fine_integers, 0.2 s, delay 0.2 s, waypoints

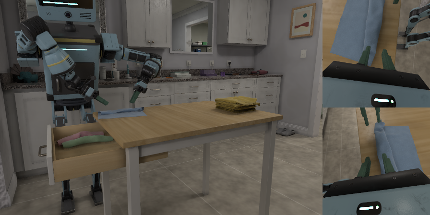R 377 132 818, 16 79 -59, 98 -6 18, 34. L 396 291 819, 10 -55 -83, -98 9 -17, 34. Base. Camera 1630 -150 1017, -87 45 -18, 46 89 -1
37696,13170,81788,-17021,-17432,-10341,3423,39561,29056,81888,18001,-20690,7246,3372,0,0,0

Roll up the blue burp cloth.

37998,13656,81090,-17001,-17955,-10790,3423,39654,28490,81140,18163,-20982,8025,3372,2,-36,-2
